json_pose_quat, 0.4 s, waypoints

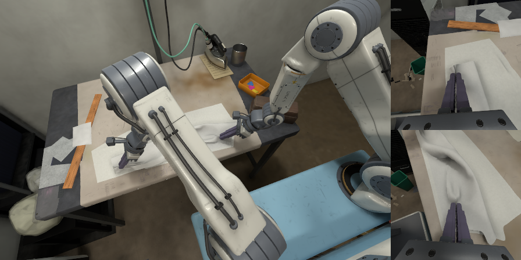R 640 39 30, 30 54 -78, 88 -48 0, 2. L 656 480 30, 1 61 -79, 100 -1 0, 2. Camera 302 260 697, 52 -15 -84, -33 -95 -3
{"right": {"position": [0.640, 0.039, 0.030], "rotation": [0.166, -0.814, -0.480, -0.283], "gripper": 0.002}, "left": {"position": [0.656, 0.480, 0.030], "rotation": [0.227, -0.672, -0.666, -0.232], "gripper": 0.002}}

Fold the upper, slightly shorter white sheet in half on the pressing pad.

{"right": {"position": [0.641, 0.036, 0.028], "gripper": 0.006}, "left": {"position": [0.670, 0.483, 0.030], "gripper": 0.006}}
